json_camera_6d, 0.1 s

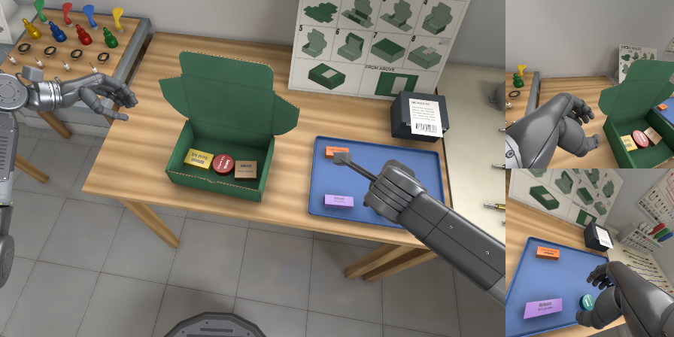R 278 50 688, 1 46 89, 65 -68 35, 56, tips 15 11 125, 21 82 125, 4 83 126, -13 82 121, -27 85 109. L -292 -139 709, 71 47 53, -24 86 -45, 30, tips 15 -24 124, 21 -69 125, 4 -69 125, -12 -70 122, -27 -71 109. Base. Camera 1528, -1 -46 -89
{"right": {"position": [0.278, 0.050, 0.688], "rotation": [-0.764, -0.571, 0.300, 0.645, -0.681, 0.347], "gripper": 0.056, "thumb": [0.015, 0.011, 0.125], "index": [0.021, 0.082, 0.125], "middle": [0.004, 0.083, 0.126], "ring": [-0.013, 0.082, 0.121], "little": [-0.027, 0.085, 0.109]}, "left": {"position": [-0.292, -0.139, 0.709], "rotation": [0.665, -0.191, -0.722, -0.237, 0.863, -0.447], "gripper": 0.030, "thumb": [0.015, -0.024, 0.124], "index": [0.021, -0.069, 0.125], "middle": [0.004, -0.069, 0.125], "ring": [-0.012, -0.070, 0.122], "little": [-0.027, -0.071, 0.109]}, "base": [0.000, 0.000, 0.000]}

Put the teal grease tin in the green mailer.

{"right": {"position": [0.313, 0.069, 0.704], "rotation": [-0.711, -0.623, 0.327, 0.703, -0.636, 0.318], "gripper": 0.057, "thumb": [0.015, 0.011, 0.125], "index": [0.021, 0.082, 0.125], "middle": [0.004, 0.083, 0.126], "ring": [-0.013, 0.083, 0.121], "little": [-0.028, 0.085, 0.109]}, "left": {"position": [-0.292, -0.139, 0.708], "rotation": [0.664, -0.191, -0.723, -0.237, 0.863, -0.446], "gripper": 0.030, "thumb": [0.015, -0.024, 0.124], "index": [0.021, -0.070, 0.125], "middle": [0.005, -0.069, 0.125], "ring": [-0.012, -0.070, 0.122], "little": [-0.027, -0.072, 0.109]}, "base": [0.000, 0.000, 0.000]}
